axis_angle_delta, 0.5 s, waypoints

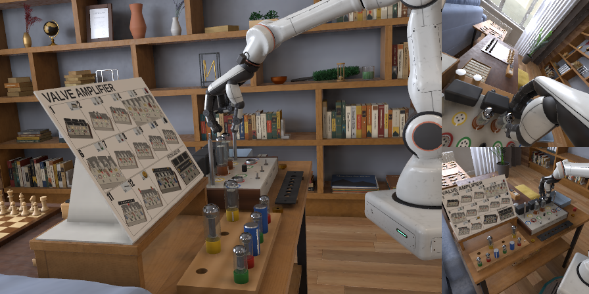R 544 -297 972, 0 0 -100, 79 -62 0, 40, tips 21 36 176, 34 97 178, 9 97 178, -14 58 91, -31 56 81. Base. Camera 700 1028 1178, -10 -98 -20, -99 12 -6

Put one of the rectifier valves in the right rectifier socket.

position: -0.1 7.7 4.3; rotation: -0.02 0.03 -1.00 6.9; gripper: 4.3; thumb: 0.0 -0.1 0.0; index: 0.0 0.1 0.0; middle: 0.0 0.1 0.0; ring: 0.0 -0.1 0.2; little: 0.1 0.0 0.3
base: 0.0 0.0 0.0
